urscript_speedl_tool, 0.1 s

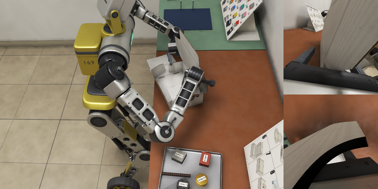R 147 1133 1032, -4 92 38, 9 38 -92, 61. L 124 1125 1244, 9 14 -99, -100 -1 -9, 99. Base. Camera 1221, -6 74 67, 100 7 0

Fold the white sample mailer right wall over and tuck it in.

speedl(in_tool([0.001, 0.000, 0.000, 0.00, -0.09, -0.21]), a=5) # right
rq_move(113) # right
speedl(in_tool([-0.006, 0.030, -0.004, 0.22, -0.05, -0.02]), a=5) # left
rq_move(0) # left
set_base([0.000, 0.000, 0.00])
